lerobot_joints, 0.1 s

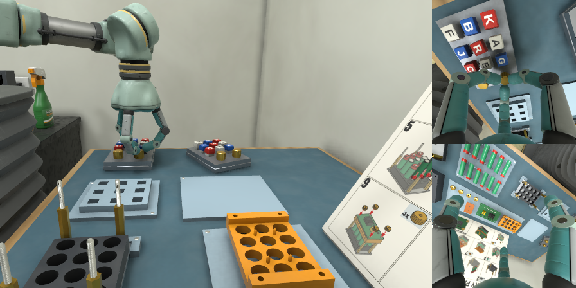R joints 121 53 -89 105 -119 140 92, 419 -293 1076, 0 0 -100, 0 100 0, 142, tips 0 -82 147, 71 41 147, -71 41 147. L joints 85 40 -87 128 -130 112 65, 385 153 836, 0 0 -100, 97 26 0, 14, tips 0 16 133, 13 -6 132, -13 -6 133. Torso joints 264. Camera 456 -429 1025, 15 95 -28, 99 -15 4
{"right_j1.pos": 120.5, "right_j2.pos": 53.5, "right_j3.pos": -89.2, "right_j4.pos": 105.4, "right_j5.pos": -118.8, "right_j6.pos": 139.9, "right_j7.pos": 92.3, "right_grip.pos": 100, "right_thumb_x.pos": 0.0, "right_thumb_y.pos": -81.8, "right_thumb_z.pos": 146.7, "right_index_x.pos": 70.7, "right_index_y.pos": 40.7, "right_index_z.pos": 146.7, "right_middle_x.pos": -70.7, "right_middle_y.pos": 40.7, "right_middle_z.pos": 146.7, "left_j1.pos": 85.2, "left_j2.pos": 40.2, "left_j3.pos": -87.1, "left_j4.pos": 127.6, "left_j5.pos": -129.9, "left_j6.pos": 112.3, "left_j7.pos": 65.4, "left_grip.pos": 10, "left_thumb_x.pos": 0.0, "left_thumb_y.pos": 16.3, "left_thumb_z.pos": 132.6, "left_index_x.pos": 13.0, "left_index_y.pos": -6.0, "left_index_z.pos": 131.7, "left_middle_x.pos": -13.2, "left_middle_y.pos": -6.1, "left_middle_z.pos": 132.7, "t1.pos": 264.2}

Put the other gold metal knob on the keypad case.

{"right_j1.pos": 120.5, "right_j2.pos": 53.5, "right_j3.pos": -89.2, "right_j4.pos": 105.4, "right_j5.pos": -118.8, "right_j6.pos": 139.9, "right_j7.pos": 92.3, "right_grip.pos": 100, "right_thumb_x.pos": 0.0, "right_thumb_y.pos": -81.8, "right_thumb_z.pos": 146.7, "right_index_x.pos": 70.7, "right_index_y.pos": 40.7, "right_index_z.pos": 146.8, "right_middle_x.pos": -70.7, "right_middle_y.pos": 40.7, "right_middle_z.pos": 146.8, "left_j1.pos": 86.3, "left_j2.pos": 40.3, "left_j3.pos": -86.5, "left_j4.pos": 127.5, "left_j5.pos": -128.8, "left_j6.pos": 113.1, "left_j7.pos": 64.9, "left_grip.pos": 14, "left_thumb_x.pos": 0.0, "left_thumb_y.pos": 20.3, "left_thumb_z.pos": 132.6, "left_index_x.pos": 16.0, "left_index_y.pos": -8.0, "left_index_z.pos": 131.7, "left_middle_x.pos": -16.2, "left_middle_y.pos": -8.1, "left_middle_z.pos": 132.7, "t1.pos": 264.2}
